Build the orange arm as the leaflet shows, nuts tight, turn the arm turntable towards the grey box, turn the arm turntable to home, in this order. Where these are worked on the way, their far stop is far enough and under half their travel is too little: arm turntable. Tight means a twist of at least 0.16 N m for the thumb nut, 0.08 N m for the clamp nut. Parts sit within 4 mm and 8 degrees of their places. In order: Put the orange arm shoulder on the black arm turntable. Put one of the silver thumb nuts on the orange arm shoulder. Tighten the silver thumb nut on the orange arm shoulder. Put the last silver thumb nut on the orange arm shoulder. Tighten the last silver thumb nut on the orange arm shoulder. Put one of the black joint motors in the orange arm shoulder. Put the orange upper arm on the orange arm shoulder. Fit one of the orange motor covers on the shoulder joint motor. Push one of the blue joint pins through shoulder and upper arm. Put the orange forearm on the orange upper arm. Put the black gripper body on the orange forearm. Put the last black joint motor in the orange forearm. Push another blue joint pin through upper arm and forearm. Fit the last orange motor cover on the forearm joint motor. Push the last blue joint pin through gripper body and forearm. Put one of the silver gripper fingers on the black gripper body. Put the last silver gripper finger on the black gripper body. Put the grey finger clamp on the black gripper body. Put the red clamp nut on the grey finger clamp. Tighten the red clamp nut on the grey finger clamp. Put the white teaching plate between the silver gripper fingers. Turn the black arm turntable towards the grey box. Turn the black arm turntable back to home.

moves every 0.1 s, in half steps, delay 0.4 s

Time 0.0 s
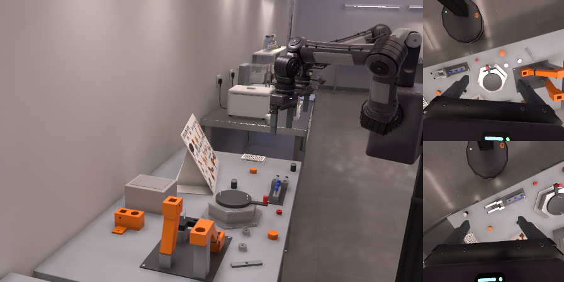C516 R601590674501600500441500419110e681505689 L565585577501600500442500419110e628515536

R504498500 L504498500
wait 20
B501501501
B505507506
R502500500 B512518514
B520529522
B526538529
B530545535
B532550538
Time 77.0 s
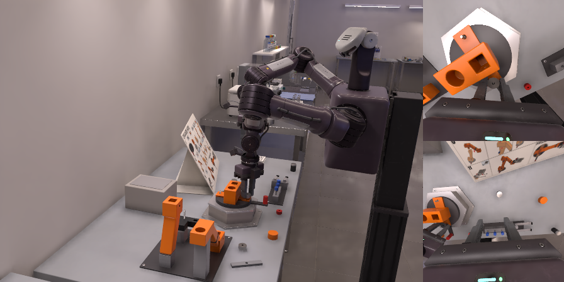C516 R542621657499600500527500596046e603532695 L542656598499600500584500554025e538550533

hold
hold
L502498498500454500500
L502500498500408500500
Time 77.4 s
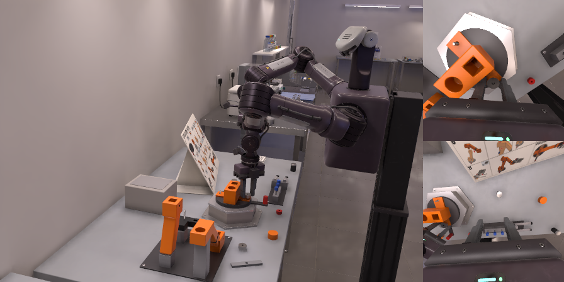C516 R542620657499600500527500596046e603532695 L542656598499600500589500546031e538550533

L502500498500396500500e496520496
L502498500500394502500e496516498
L502498500500392502500e496518498
L502500500500394500500e496520496
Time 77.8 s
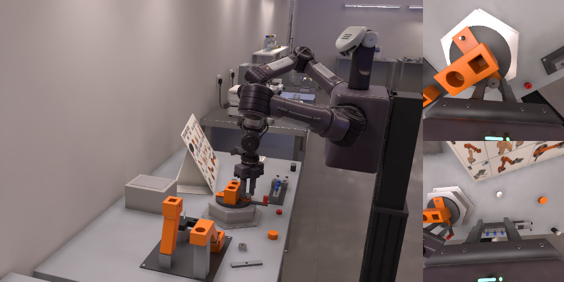C516 R542620657499600500527500596046e603532695 L542656598500600500574500567031e538551533

L502500500500394500500e496520496
L502498498500400500500e498516498
L502498498500438500500
hold
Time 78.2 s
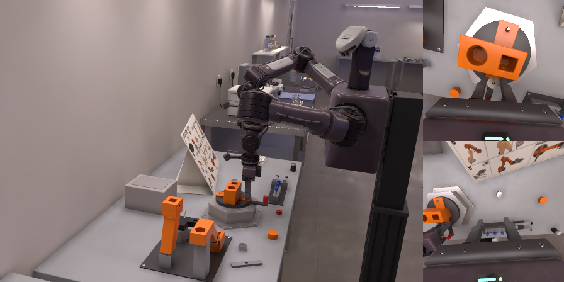C516 R541620657499600500527500596046e603532695 L542656598499600500502500600031e537555531

hold
L502500500500500500491
hold
hold
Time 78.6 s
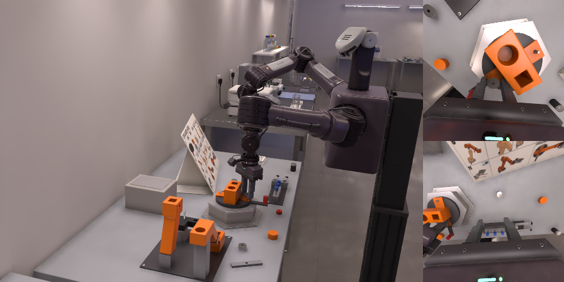C516 R541620657499600500527500596046e604532695 L542656598500600500446500584031e537558530

hold
L502498500500508500500
L502498500500546500496
L502498500500586502500
L502498500500604502500e501482510
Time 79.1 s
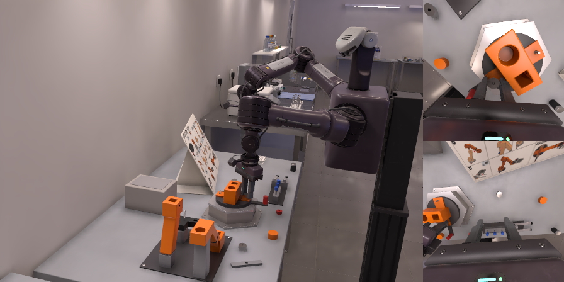C516 R542620657499600500527500596046e604532695 L542656598500600499446500584026e537558530

L502498500500608500500e501478510
L504498500500608500500e503480510
L504498500500606500500e503482510
L502498500500606500500e503482510
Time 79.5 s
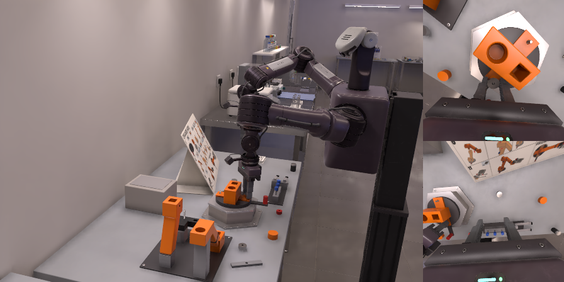C516 R541621657499600500527500596046e603532695 L542656598499600499478500598025e537557530

L502498498500600500514
L502498498500562500506
L502498498498522500500
hold
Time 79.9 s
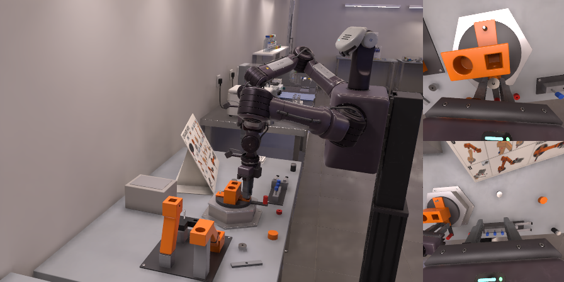C516 R542621657499600500527500596046e603532695 L542657598499600500557500582025e537552532

hold
hold
L502500500500492502500
L502500500500454502500
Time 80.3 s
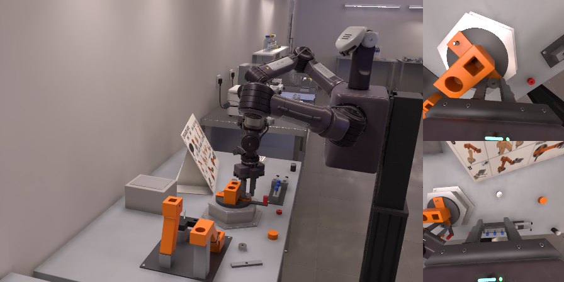C516 R542620657499600500527500596046e603532695 L542656598500600500589500546027e538550533

L502498500502414500500
L502498498502396500500e497518492
L502500498500394500500e496516498
L502500500500394500500e496520498
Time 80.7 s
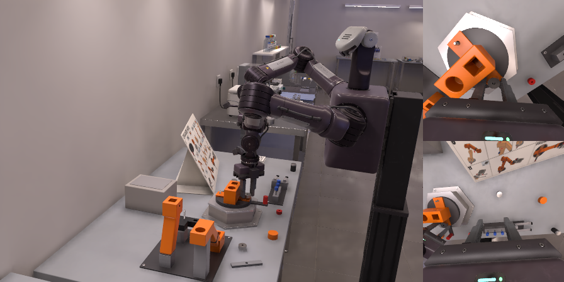C516 R541620657499600500527500596046e603532695 L542657598499600500587501548032e538550534

L502498500500392500500e496520496
L502498500500392500500e496518496
L502500500500400500500e498518498
L502500500500440500500
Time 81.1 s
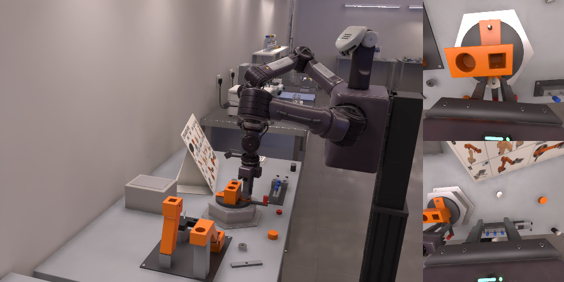C516 R541620657499600500527500596046e603531695 L542657598499600500533500595032e537554532

L504498500500480500500
hold
L502498498500502500491
hold
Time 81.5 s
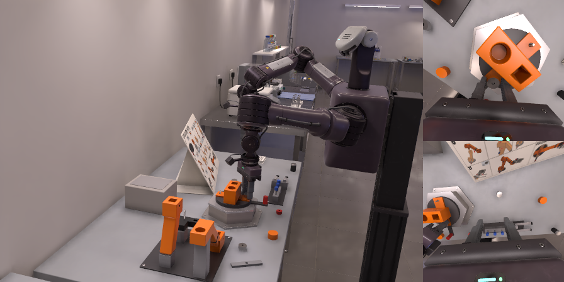C516 R542621657499600500527500596046e603532695 L542657598500600500454500589032e537558530

hold
hold
L502500500500508502500
L502500500500546502500
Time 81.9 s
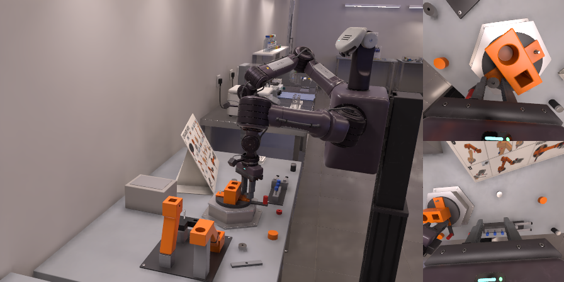C516 R542620657499600500527500596046e604532695 L542656598500600500446500584032e537558530

L502500500500586500495
L502500500500604500500e501480510
L502498500500608500500
L502498500498608500500
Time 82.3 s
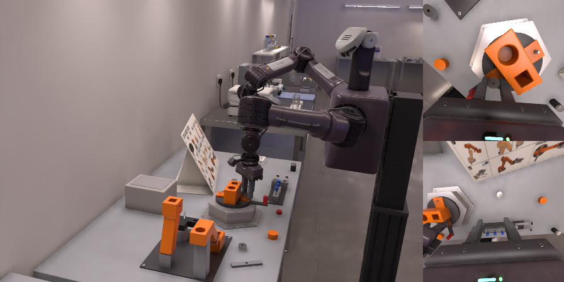C516 R542620657499600500527500596046e604532695 L542656598499600500448500586027e537558530

L502498500500608500500
L502498500500608500500e503480510
L502498500500600500504e505478510
L502498498500562500500e504488504
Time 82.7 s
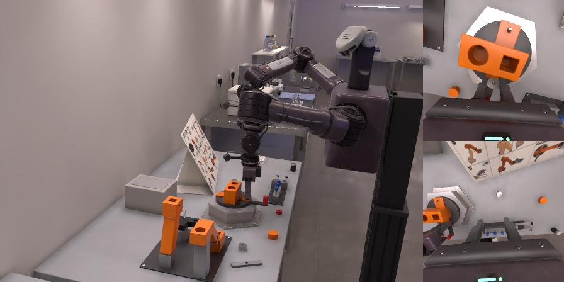C516 R541620657499600500527500596046e603531695 L542657598499600500519500598026e537554532

Le500498502
L502498500500504500500
L502500500
hold
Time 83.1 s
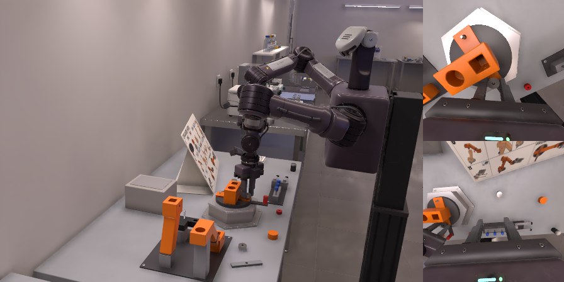C516 R542621657499600500527500596046e603532695 L542657598499600500584501554026e538550533

hold
L502498500502454500500
L502498500502408502500
L502500498500394500500e496518498
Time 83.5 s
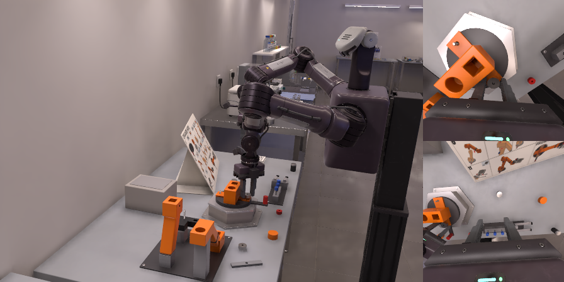C516 R541621657499600500527500596046e603532695 L542657598500600500589501546032e538550534

L502500498500392500500e496516498
L502498500500392500500e496520496
L502498500500394500500e496520498
L502500500500394500500e496518498
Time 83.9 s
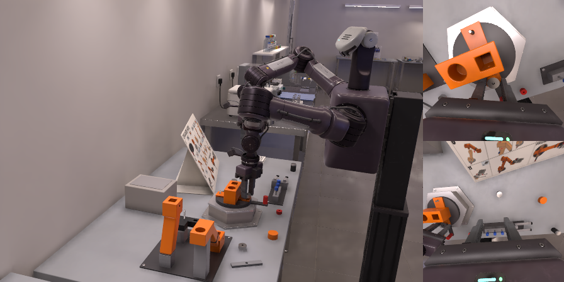C516 R542620657499600500527500596046e603532695 L542657598499600500560500580032e537552532

L502500500500400500500
L502498498500440500500
L502498500500480500500
hold
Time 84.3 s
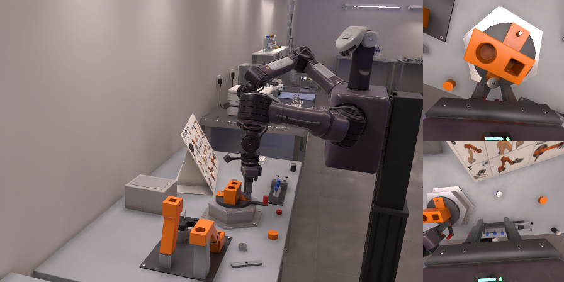C516 R541620657499600500527500596046e603532695 L542656598500600500481500598032e537556531

L504498500500500502491
hold
hold
hold
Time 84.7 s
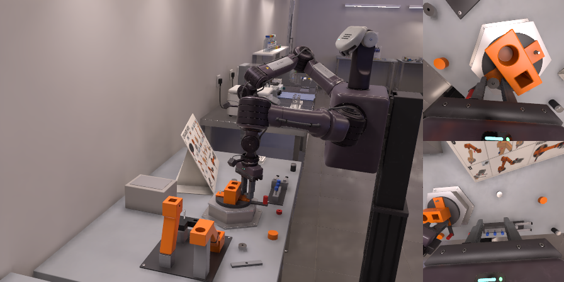C516 R541621657499600500527500596046e603531695 L542657598500600500446500584032e537559530

L502500500500508500500
L502500500500548500500
L500500500500588500496
L500500500498604500500e501480510
